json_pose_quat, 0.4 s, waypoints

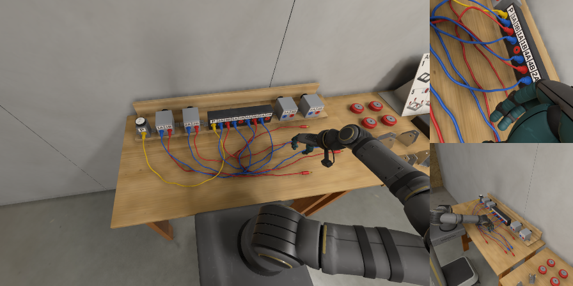R 354 -239 944, 7 -13 -99, 82 57 -2, 22, tips 12 22 104, 20 57 106, 5 57 105. Base. Head -9 55. Camera 10 147 1553, 57 -9 -82, -15 -99 0
{"arm": {"position": [0.354, -0.239, 0.944], "rotation": [0.061, 0.464, 0.883, -0.041], "gripper": 0.022, "thumb": [0.012, 0.022, 0.104], "index": [0.020, 0.057, 0.106], "middle": [0.005, 0.057, 0.105]}, "base": [0.000, 0.000, 0.000], "head": [-0.151, 0.958]}

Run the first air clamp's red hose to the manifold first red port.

{"arm": {"position": [0.299, -0.266, 0.912], "rotation": [0.049, 0.672, 0.738, -0.036], "thumb": [0.013, 0.022, 0.104], "middle": [0.006, 0.057, 0.105]}, "head": [-0.150, 0.958]}
